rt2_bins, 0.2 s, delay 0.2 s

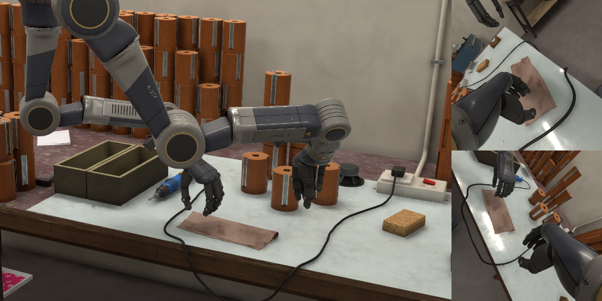R 565 -172 152, 5 -1 -100, 22 98 0, 29, tips 15 25 124, 21 69 125, 4 69 126, -13 69 122, -27 71 110. L 425 94 44, 0 0 -100, -60 80 0, 38, tips 15 -20 124, 21 -73 126, 4 -73 125, -13 -74 122, -28 -76 109. Camera -196 -1437 718, 39 87 -30, 92 -40 4

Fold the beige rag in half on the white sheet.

0 128 128 128 128 128 128 178 128 128 128 128 128 128 128 128 128 128 128 128 128 128 128 128 128 128 128 128 128 154 128 128 128 128 128 128 128 128 128 128 128 128 128 128 128
